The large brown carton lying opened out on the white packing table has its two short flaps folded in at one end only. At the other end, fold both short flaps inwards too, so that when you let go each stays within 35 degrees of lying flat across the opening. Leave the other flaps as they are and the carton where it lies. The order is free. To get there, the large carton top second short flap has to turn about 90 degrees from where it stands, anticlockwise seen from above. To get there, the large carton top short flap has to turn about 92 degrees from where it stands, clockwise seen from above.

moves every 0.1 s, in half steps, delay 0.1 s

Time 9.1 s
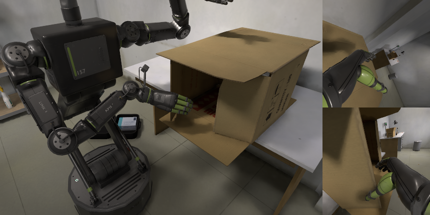C535 R517621429562563547574474438091t515490624i521594626m504597626r488595622l472596607e412621376 L549519458533512406409478465096t515512623i521394624m504394625r487393622l472396602e521569535

R567502509493486492500t502543497i499480502m500491500e548464503
R566502516493488492500t502530497i499486501e557450500
R561502519494490494500t502522492i500481496m500481498r500493500l500495502e557446505
R547502519497494495500t498469499i501508497m500496500r500491500l500494502e547456510
R531500515498496497500t498458500m500501500l500495502e534466508
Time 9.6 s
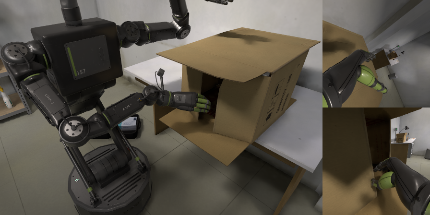C535 R536622432559562551579465450027t517539623i520575628m504586625r488595622l472595607e425609376 L549519458533512406409478465096t515512623i521394624m504394625r487393622l472396602e521569535

R500498496496498497500t498456499e506484490
R468496472496500497500t500488499e476500470
R445496450495500496500t500505501i500501500e452506451
R433494437494500497500t500504502i500506500m500506500r500506500l500505498e439502440
R432492430494500497500t500501501e434496438
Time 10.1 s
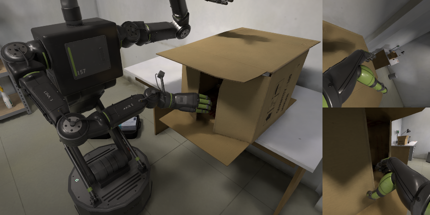C535 R534622427561562550579461453072t515500624i521587625m504587625r488587622l472589609e423605370 L549519458533512406409478465096t515512623i521394624m504394625r487393622l472396602e521569536

R434488427494498497500t500496500i500507500m500507500r500507500l500507497e430490440
R437488428494498497500t500491500i500510500m500511500r500510500l500507497e429484443
R440488426494498497500t500494500i500506500m500506500r500506500l499507497e428480449
R447488429495498496500t500491498i500507499m500510499r500510500l500507497e433478457
R453486437495500496500i500506499m500507500l499507496e441478464
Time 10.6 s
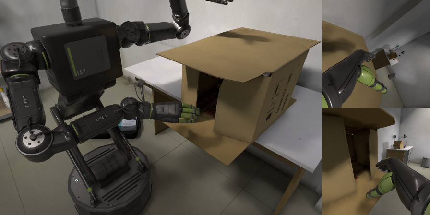C535 R516619407562563546578455456091t515494625i521600626m504599626r487600622l473597606e403603354 L549519458533511406409478465096t515512623i521394624m504394625r487393622l472396602e521570535

R464490451496500497500l500506497e456482474
R476492465497500499500e471486484
R489494483e484492493
R495498496e496498497
hold
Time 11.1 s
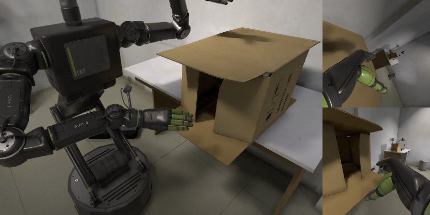C535 R508617396563563545577452458096t515488623i521606624m504607625r487607622l472605602e392598348 L549519458533512406409478465096t515512623i521394624m504394625r487393622l472396602e521570535

hold
hold
hold
hold
hold
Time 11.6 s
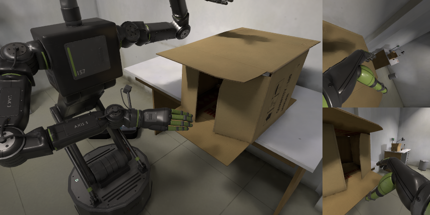C535 R508617396563563545577453457096t515488623i521606624m504607625r487607622l472605602e392598348 L549519458533512406409478465096t515512623i521394624m504394625r487393622l472396602e521570535

hold
hold
hold
hold
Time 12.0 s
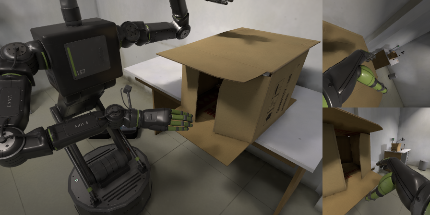C535 R508617396563563545577453457096t515488623i521606624m504607625r487607622l472605602e392598348 L549519458533512406409478465096t515512623i521394624m504394625r487393622l472396602e521570535

hold
hold
hold
hold
hold
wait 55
done
